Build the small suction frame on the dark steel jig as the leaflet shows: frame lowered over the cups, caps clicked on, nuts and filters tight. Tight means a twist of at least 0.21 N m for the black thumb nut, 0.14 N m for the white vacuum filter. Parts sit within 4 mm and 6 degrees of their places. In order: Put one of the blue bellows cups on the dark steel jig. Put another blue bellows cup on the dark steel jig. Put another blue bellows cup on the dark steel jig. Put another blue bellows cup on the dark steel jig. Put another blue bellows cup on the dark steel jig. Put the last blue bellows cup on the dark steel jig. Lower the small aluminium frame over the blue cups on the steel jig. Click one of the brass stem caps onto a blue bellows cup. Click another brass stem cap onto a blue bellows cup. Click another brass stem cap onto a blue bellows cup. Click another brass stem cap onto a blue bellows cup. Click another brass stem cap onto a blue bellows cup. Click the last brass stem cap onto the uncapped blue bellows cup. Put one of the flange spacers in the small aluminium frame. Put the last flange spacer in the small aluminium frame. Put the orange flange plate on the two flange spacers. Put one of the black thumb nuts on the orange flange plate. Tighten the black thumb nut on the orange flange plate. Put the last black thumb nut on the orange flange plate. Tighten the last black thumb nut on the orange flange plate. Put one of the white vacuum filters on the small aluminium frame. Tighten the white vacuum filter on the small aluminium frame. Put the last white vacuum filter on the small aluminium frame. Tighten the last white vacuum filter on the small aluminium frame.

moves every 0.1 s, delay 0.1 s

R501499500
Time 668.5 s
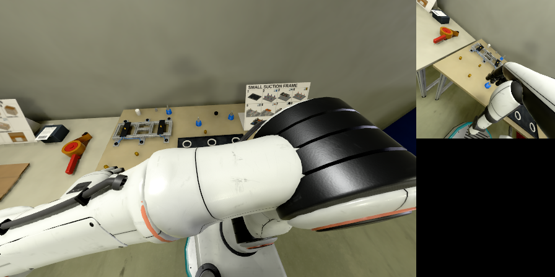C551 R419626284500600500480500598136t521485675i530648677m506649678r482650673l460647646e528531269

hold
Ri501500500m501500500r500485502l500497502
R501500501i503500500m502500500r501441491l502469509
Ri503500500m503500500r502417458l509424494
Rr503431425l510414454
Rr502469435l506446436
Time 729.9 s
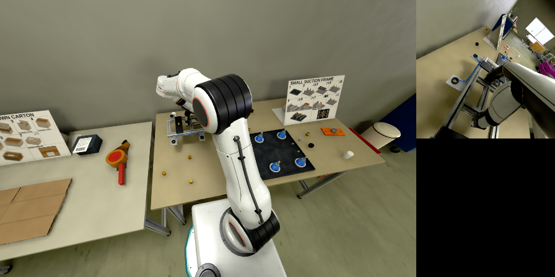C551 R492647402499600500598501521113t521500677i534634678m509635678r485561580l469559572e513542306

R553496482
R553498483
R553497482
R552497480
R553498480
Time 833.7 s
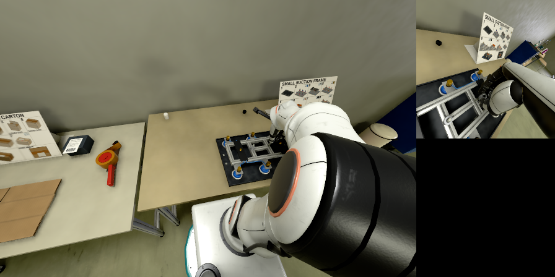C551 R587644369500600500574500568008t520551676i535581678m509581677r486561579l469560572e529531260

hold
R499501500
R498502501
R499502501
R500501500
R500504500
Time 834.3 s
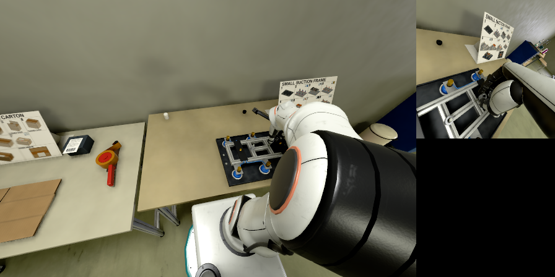C551 R587645369500600500574500568008t520551676i535581678m509581677r486561579l469560572e530531260

R500508500
R500506500
R500502500t505512497
hold
hold
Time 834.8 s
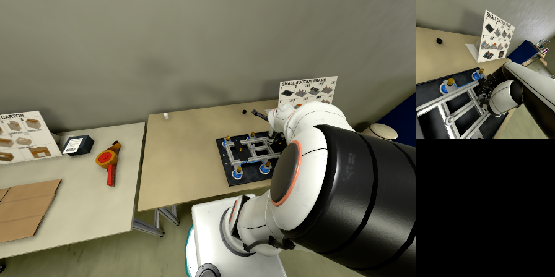C551 R587648369500600500574500568008t521552676i535581678m509581677r486561579l469560572e530531262

R500510500
R501520500
R501523500
R500517501
R500509501
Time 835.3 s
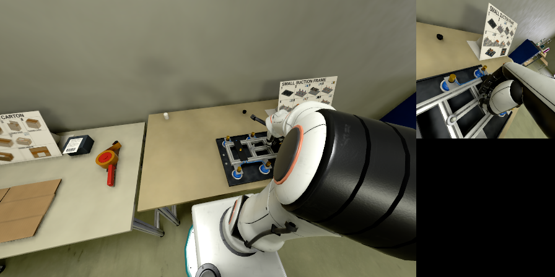C551 R587656369499600500574500568008t521551676i535581678m509581677r486561579l469560572e532531266

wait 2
R500501500t502509497i498495498m500498499
R500500500t501503499i499498500m500499500
R500500500t500499500i500501500m500501500
R500498500t500499500m500502500
R500487499t500499500i500502500m500502500
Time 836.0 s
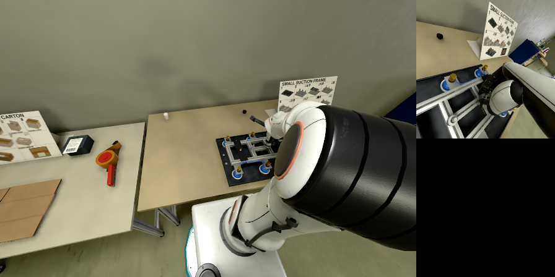C551 R587656370500600501574500568011t521549677i534581678m509581677r486561579l469560572e533531267

R503475499t500498500i500502500m500503500
R515466504t500495500i500507500m500506500r500499502l500499502
R528467509t501498500i500503500m500503501
R540477515t501495499i500507500m500507501r500496505l501496504
R548490517t500490500i499510500m500511501r500498508l500499505
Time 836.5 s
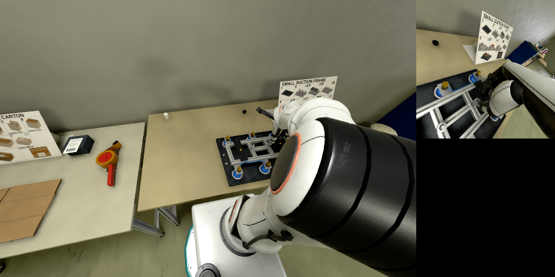C551 R593644372500600501574499568021t521544677i535587678m509587677r486560581l469559573e531531264

R551497518t500487500i499515500m500515500r500500506l501499504
R550499518r500500504l501500503
R550500519m500505500r500500503l501500502
R550501519i500501500l500500502
R550500519r500500503l500500502
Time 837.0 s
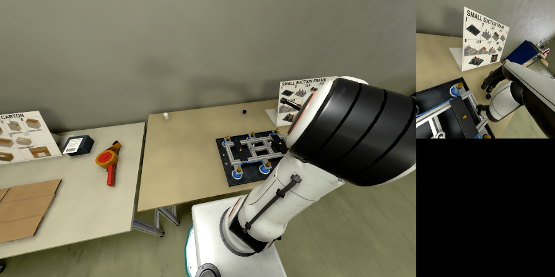C551 R622641383498600500573502568050t521531677i533602678m509602678r486558590l470557580e546533285

R549499518r500500503l500500502
R548499517501500498500l500500502
R549500517r500499502l500500502
R551500516l501500502
R552500516
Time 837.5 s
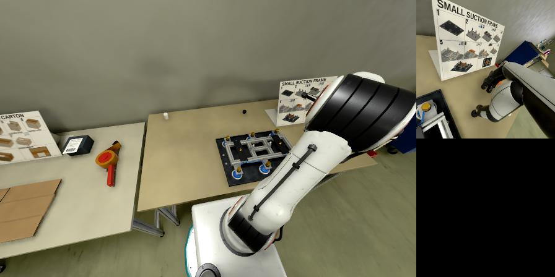C551 R649642393499600499573502568050t521531677i533602678m509602678r486557594l469556583e564541300

R552500517l501499501
R552502517l500499501
R550507517
R548512516
R545517516
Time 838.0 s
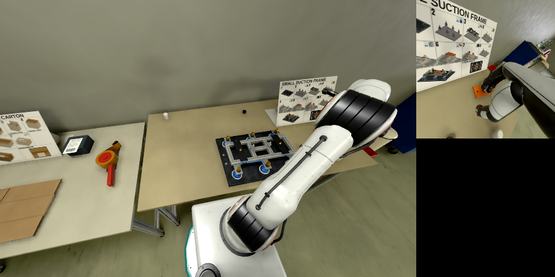C551 R677644403498600499573502568050t521531677i533602678m509602678r486557594l470555584e583559312

R543520515
R537526514
R532531512
R525531509
R519527506
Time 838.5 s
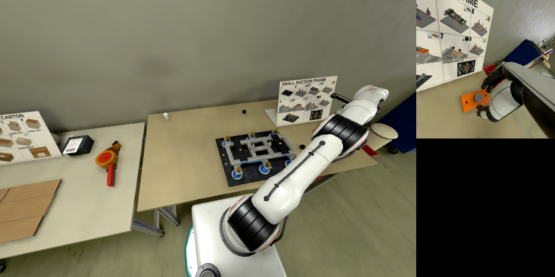C551 R698658410499600499573502568050t521531677i533602678m509602678r486557594l470555585e598586321

R511516504
R504506501501500499500
hold
hold
R499499500
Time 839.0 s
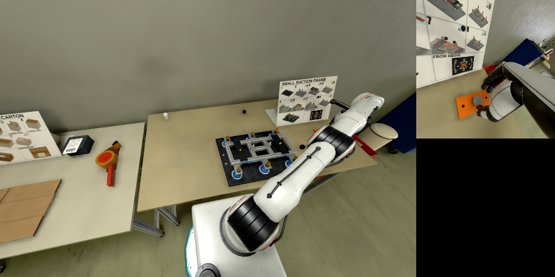C551 R702664412499600500573500568050t521531677i533602678m509602678r486557594l470555585e600593322

hold
R499502499
R498508499
R499515498
R499520498
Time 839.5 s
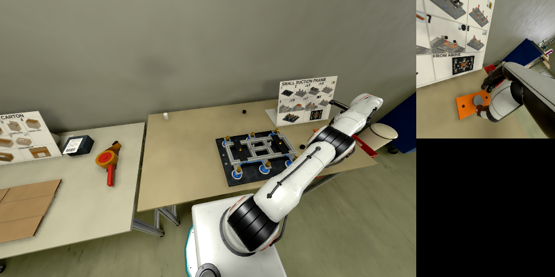C551 R702666412500600500573500568050t521531677i533602678m509602678r486557594l470555585e600593322

R500519498t500504500i500496500m500497500
R499514499t500506500i500495500m500496500
R499507499i500495500m500495500
Rt500505500i500495500m500496500
Rt500504500i500495500m500496500
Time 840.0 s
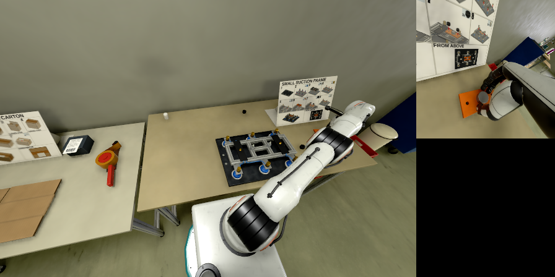C551 R702675411499600500573500568039t522536677i533597678m509597678r486557594l470555585e601595322

Rt500504500i500495500m500496500
Rt500505500i500495500m500496500
Rt500499500i500499500m500496500
Rt500503499i500498499m500499500
Rt500511497i499495498m500497498r500501497l501500498
Rt501517496i499492498m500495498r500500496l501501496
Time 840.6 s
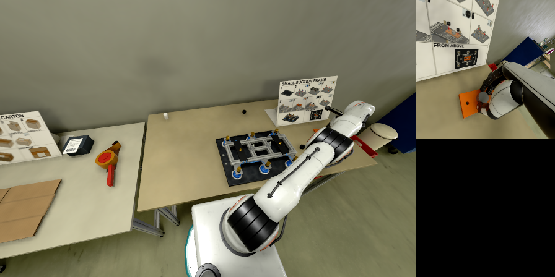C551 R702675412500600500573500568032t522539677i534592678m509593678r486557594l470555584e601595322

Rt501515496r500500496
Rr500500496l501501496
Rr500500496l501501497
Rr499500496l501501497
R499497499r499501496l500501497
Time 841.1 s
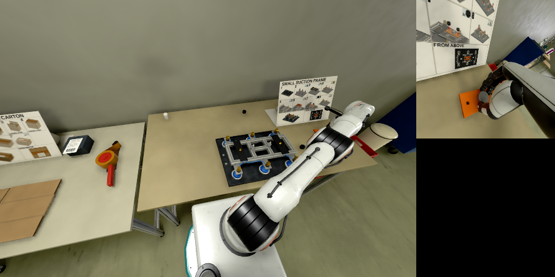C551 R702675412500600500573500568030t522541676i534592678m509593678r486557587l470557578e601595322

hold
Rt501513497m499494498r500501496l500501497
hold
Rr500501497l500501497
hold
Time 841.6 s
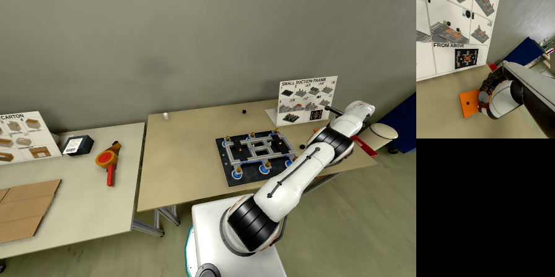C551 R702675411500600500573500568030t521541676i534592678m508592678r486558582l469559574e601595322

R499492499500502500500r500502498
R498484499500504500500
R496475499500509500500t502515497i498492498r499502499
R495468498500514500500t502517495i498491497m500493497r499502499
R492466497500517500500t502519495i498489497m500492497
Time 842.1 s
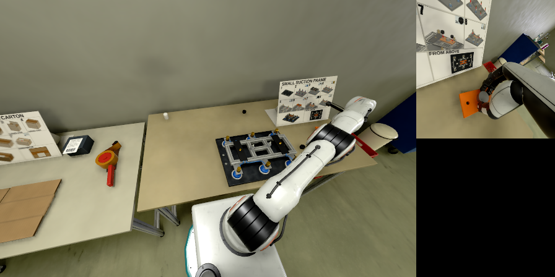C551 R701666411499600501581500558030t522541676i533592678m508592678r486560580l469559573e598589322

R490469495499518499500
R487473495499518499500
R485475494499518500500
R483477493499518500500
R481479492499518500500
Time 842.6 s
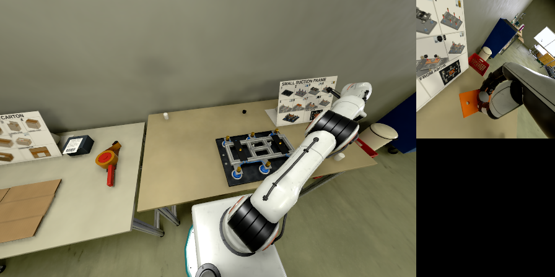C551 R695652409500600502596499527029t522542676i534592678m508592677r486561580l469559572e589576323

R478482492498519500500
R477484491498519500500
R475486490499518501500
R474486489499518501500
R472488490498518501500
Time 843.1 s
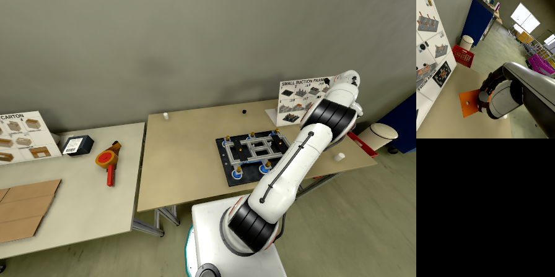C551 R682644404501600502600500492029t522542676i534592678m508592677r486561580l469559572e581567323

R470491491498518501500
R469493490498518501500
R467494488499519501500
R466495487499519501500
R464496486498518501500
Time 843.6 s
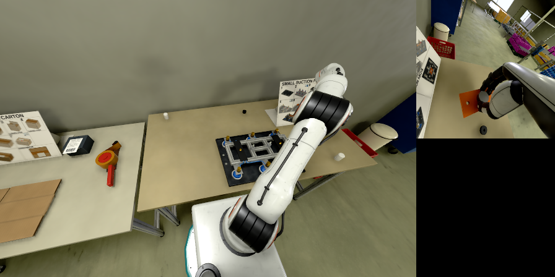C551 R666641399501600502591500458029t522542676i534592678m508592677r486561580l469559572e573561324

R465497486498518501500
R466498486499518501500
R465498486499518501500
R464498486499519502500
R463499488499519502500
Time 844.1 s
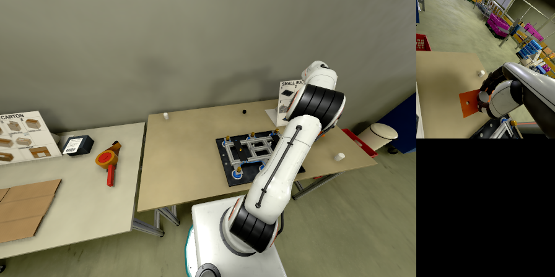C551 R647640392501600502571500430029t522542676i534592678m508592677r486561580l469559572e566557324

R462499489498518502500
R462499488498518501500
R463499487499519501500
R463499487499519502500
R462498487499518502500
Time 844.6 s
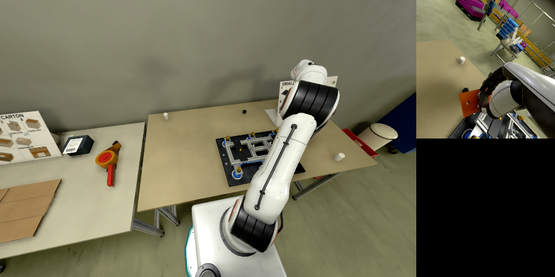C551 R628640386502600501543500410029t522542676i534592678m508592677r486561580l469559572e561554323

R462499487499518502500
R462498487500519501500
R464498486499519501500
R465498486499518502500
R465499486499519502500
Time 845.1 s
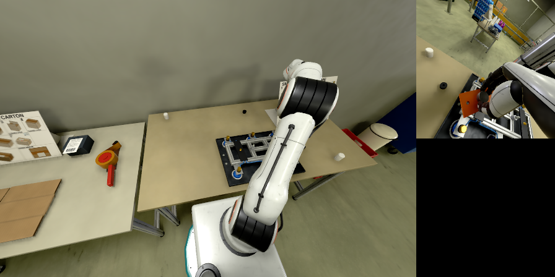C551 R609640379502600501510500400029t522542676i534592678m508592677r486561580l469559572e557550320

R464499485500519502500
R463498485500519502500
R463497486499519501500
R463497486499518501500
R463497487500518502500
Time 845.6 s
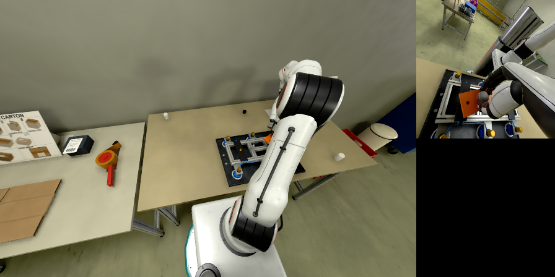C551 R589639372502600500475501403029t522542676i534592678m508592677r486561580l469559572e553545314

R465499487500519502500
R467502488500519502500
R475505491500515502500
R486508494500511502500
R494507497500507502500
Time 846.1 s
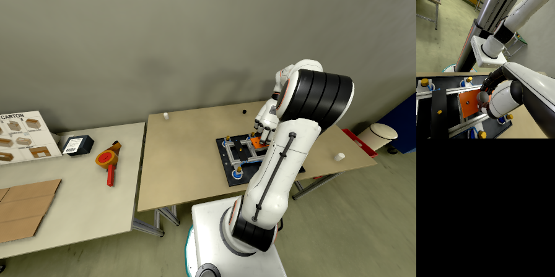C551 R575642368501600500447501415029t522542676i534592678m508592677r486561580l469559572e550542309

hold
R499499499500500501500
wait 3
Rt501518495
R500500499
hold
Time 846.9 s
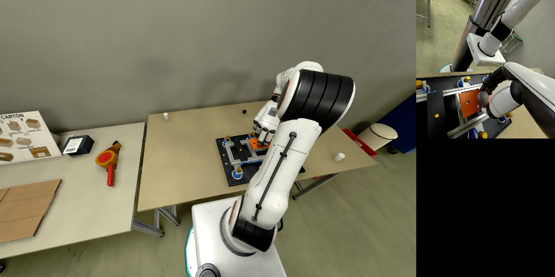C551 R575643367500600500446500416029t521542676i534592678m508592677r486561580l469559572e551542309

hold
hold
R501499500
R502500500
R501500500500501500500
hold
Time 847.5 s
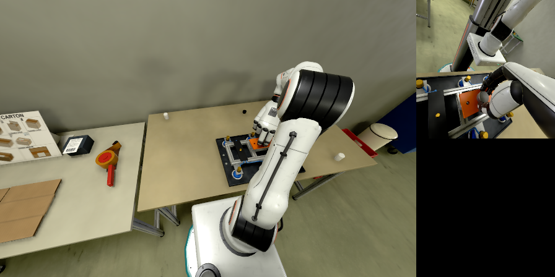C551 R575644368500600500445500416029t521542676i534592678m508592677r486561580l469559572e551542310

R500502500
R500506500
R500505500
hold
hold
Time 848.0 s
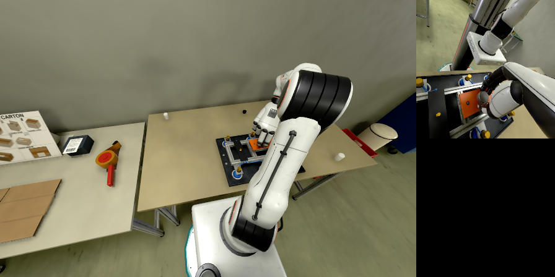C551 R575646368500600499445500417029t521542676i534592678m508592677r486561580l469559572e552543311

R500501498
R500503498500499500500
R500504498
R499504499
hold
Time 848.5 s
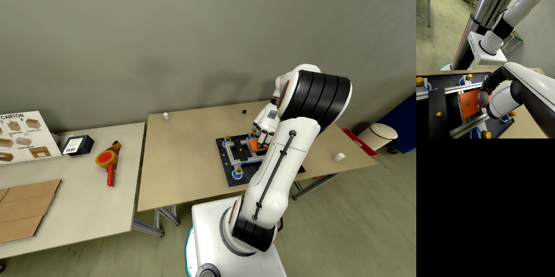C551 R575648368500600499446500416029t521542676i534592678m508592677r486561580l469559572e552543311

hold
R499499499
R499497499501501500500
R499497500
R500497499500500500500
R500500499
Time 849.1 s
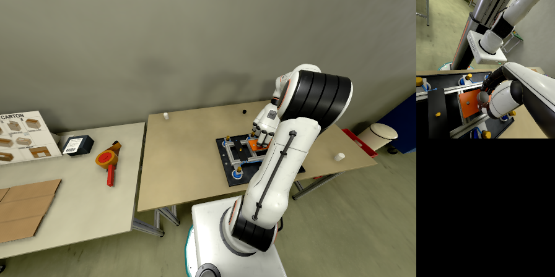C551 R575647368500600500445500417029t521542676i534592678m508592677r486561580l469559572e552543311

R500503499
hold
R500500499
hold
hold
R500501499
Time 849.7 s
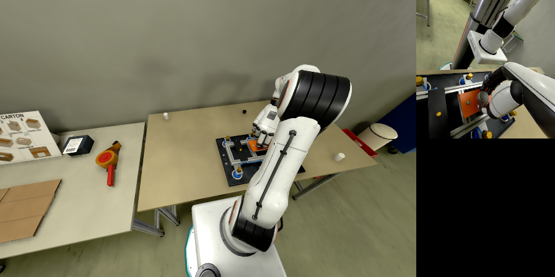C551 R575648368500600500445500416029t521542676i534592678m508592677r486561580l469559572e552543311

R500503499
hold
hold
hold
R500499499t501513497i498491498m500494498
Rt500505499i499497499m500498499
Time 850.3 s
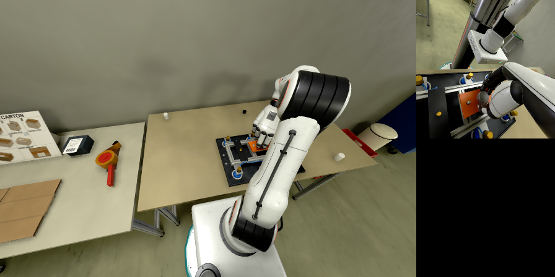C551 R575649368500600500445500416029t521541676i534592678m508592677r486561580l469559572e552543312

Rt500499500i500501500m500501500
Rt500499500
Rt500498500i500502500m500502500
R500497499t500498500i500502500m500502500
R501488499t500494500i500506500m500506500r500499502l500499502
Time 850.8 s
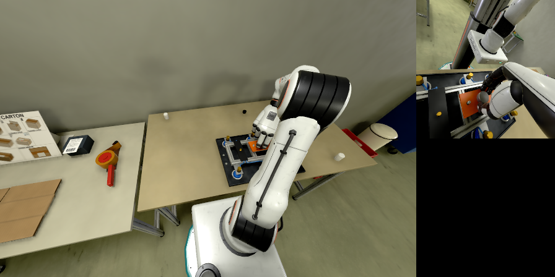C551 R575649368500600500445500416034t521539677i534594678m508595678r486561580l469559572e552543312

R504480500500498500500t500498500i500503500m500503500
R517482502500492500500t501497500i500503500m500503500r501496505l501496504
R531491505500486500500r500498508l502497505
R541501508499483500500m501501500r500500506l501499504
R546507509499483499500t500499500r500500504l501500503
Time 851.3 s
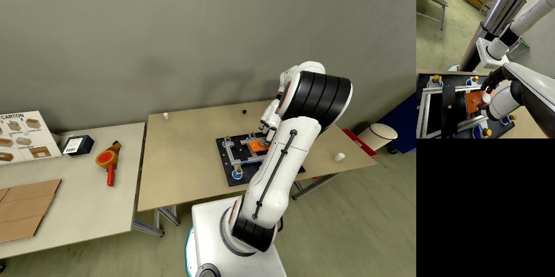C551 R587643370499600500461500408043t521534677i534599678m508599678r486558588l470556579e555545314

R549508509500483499500r500500503l500500502
R550507508500483499500r500500503l500500502
R551508507500483499500r500500503l500500502
R550509507501483498500r500500503l501500502
R550509507501483498500l501500503
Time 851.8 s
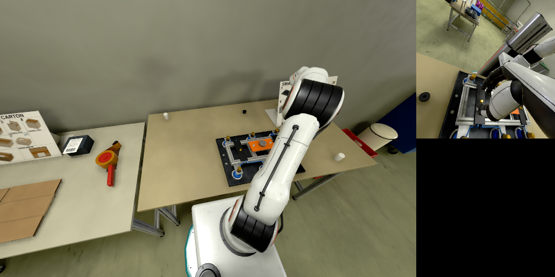C551 R614647375499600500492500400044t521534677i534599678m509599678r486558592l470556582e563554322

R549509507500483498500r500499502
R549512507500483498500l500500502
R547515506501483498500
R543519505501483498500
R536522505501483499500
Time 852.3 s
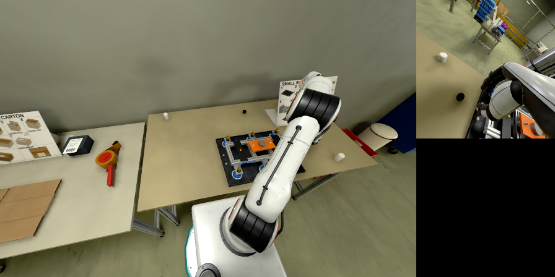C551 R640655379499600499523499403044t521534677i534599678m509599678r486557594l470556585e572564328

R526522504501486499500
R516518503502490498500
R507510501
R502502499501498498500
hold
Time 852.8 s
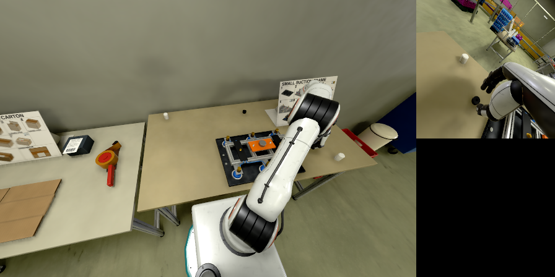C551 R648663381500600500538500407044t521534677i534599678m509599678r486557594l470556585e575567329

R499499499
R499501499
R499508499
R500517499
R500525499
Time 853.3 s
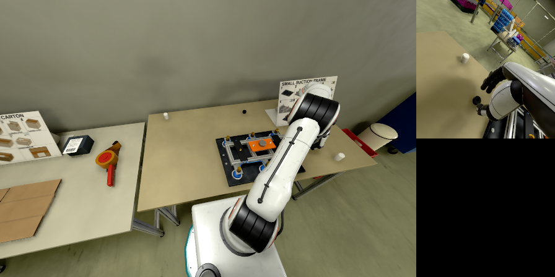C551 R648667381500600500539500408044t521534677i534599678m509599678r486557594l470556585e575568329

R500527499t500503500i500496500m500498500
R500520500t500505500i500494500m500495500
R500511500i500494500
R500503499t500504500i500494500m500495500
Rt500504500i500494500m500495500
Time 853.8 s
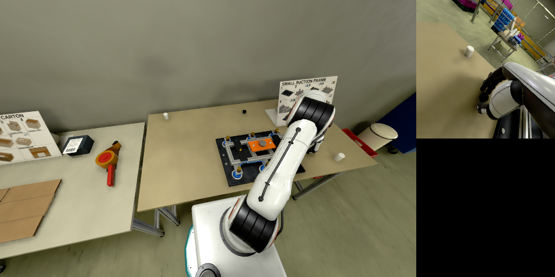C551 R649676381500600500539500408034t522539677i534593678m509595678r486557594l470556585e576572331

Rt500504500i500494500m500495500
R499499499t500504500i500494500m500495500
Rt500504500i500494500m500495500
Rt500499500i500498499m500495500
Rt500505499i499497499m500499499r500500499l500500499
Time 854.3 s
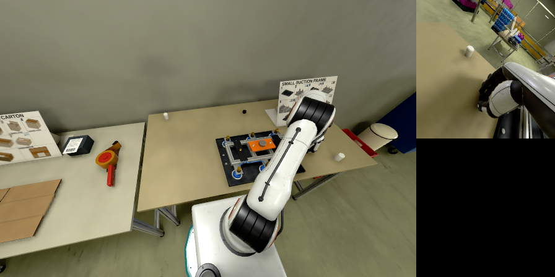C551 R649676381501600500538500408023t521542677i534585679m509588678r486557594l470556585e576572331

Rt501511497i499496498m499498498r500500496l501500496
R499498499
R499489499500498500500m500497499r500500496l501501496
R497478498500496500500i499494499m500495499r500500496l501501496
R489465497500491500500t501510497i499493498r500500496
